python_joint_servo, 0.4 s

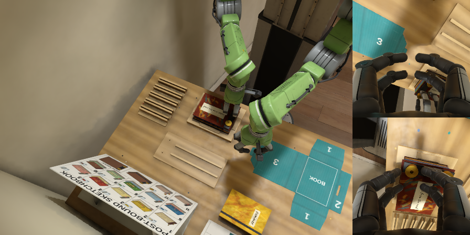R joints -43 -17 21 101 131 133 148, 303 8 72, 0 -1 -100, 90 43 -1, 36, tips 18 -25 146, 18 26 147, -18 25 146, -18 -25 146. L joints -6 -21 43 86 126 139 -100, 416 166 118, 0 0 -100, 61 -79 0, 12, tips 18 14 131, 18 -14 131, -18 -14 131, -18 14 131. Torso joints 847. Base. Camera 779 252 1014, -28 -36 -89, -66 75 -9
right.servo_j([-0.747, -0.291, 0.362, 1.762, 2.279, 2.328, 2.579])
right.gripper.move(0.036)
right.move_thumb(0.018, -0.025, 0.146)
right.move_index(0.018, 0.026, 0.147)
right.move_middle(-0.018, 0.025, 0.146)
right.move_ring(-0.018, -0.025, 0.146)
left.servo_j([-0.099, -0.372, 0.759, 1.507, 2.207, 2.428, -1.746])
left.gripper.move(0.012)
left.move_thumb(0.018, 0.014, 0.131)
left.move_index(0.018, -0.014, 0.131)
left.move_middle(-0.018, -0.014, 0.131)
left.move_ring(-0.018, 0.014, 0.131)
torso.move(0.847)
base.move(0.000, 0.000, 0.000)

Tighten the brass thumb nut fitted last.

right.servo_j([-0.749, -0.291, 0.432, 1.681, 2.290, 2.307, 1.902])
right.gripper.move(0.035)
right.move_thumb(0.018, -0.026, 0.146)
right.move_ring(-0.018, -0.026, 0.146)
left.move_index(0.018, -0.015, 0.131)
